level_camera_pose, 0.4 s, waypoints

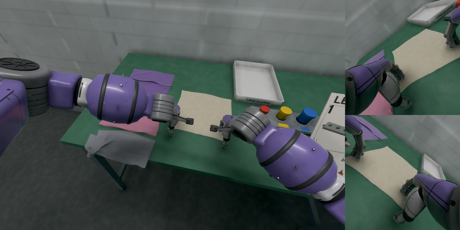R 196 516 321, -1 100 -7, 20 7 98, 59, tips 15 9 125, 24 84 125, 6 83 126, -10 40 66. L 3 513 370, -1 100 -7, -20 -7 -98, 60, tips 15 -9 124, 23 -84 125, 7 -84 126, -10 -40 66. Base. Head 12 50. Camera 540, 0 77 64, 100 0 0
R549629330499600493520507598059t500500500i500500500m500500500r500500500 L501628343499600493480493402060t500500500i500500500m500500500r500500500 B500500500 E500500

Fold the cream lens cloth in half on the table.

R550630332499600493521507598060t500501500i500499501m500501500r500500499 L502630346499600493480493402060m500499500
